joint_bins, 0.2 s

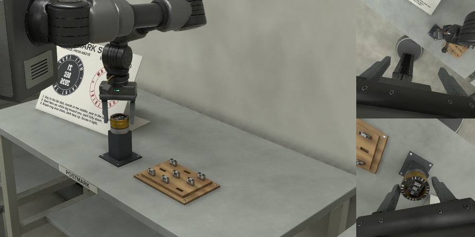R joints 87 30 -112 122 -71 -14 161, 403 -204 136, 0 0 -100, -33 95 0, 72. L joints 146 -3 -96 111 -54 47 -143, 312 -49 510, 0 0 -100, 0 -100 0, 110. Torso joints 895. Camera -1116 -1026 890, 85 35 -40, 38 -92 1

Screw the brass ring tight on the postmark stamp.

128 128 128 128 128 128 124 167 128 128 128 128 128 128 128 255 128
